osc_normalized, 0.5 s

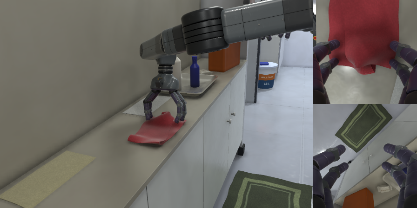R 644 -40 1124, 0 0 -100, 0 100 0, 79, tips 22 -49 176, 22 49 176, -22 49 176, -22 -49 176. L 538 568 868, -21 16 -97, 62 78 0, 103, tips 22 61 176, 22 -62 176, -22 -70 175, -22 68 175. Camera -434 884 1320, 89 -26 -36, -31 -95 -7

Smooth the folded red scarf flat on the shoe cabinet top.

[0.000, 0.000, 0.000, 0.000, 0.000, 0.000, -0.06, 0.000, 0.000, 0.000, 0.000, 0.000, 0.000, 0.000, 0.000, 0.000, 0.000, 0.000, 0.000, 0.002, -0.001, 0.102, 0.000, 0.000, 0.000, -0.37, 0.000, 0.000, 0.000, 0.000, 0.000, 0.000, 0.000, 0.038, 0.006, 0.000, -0.031, 0.003]
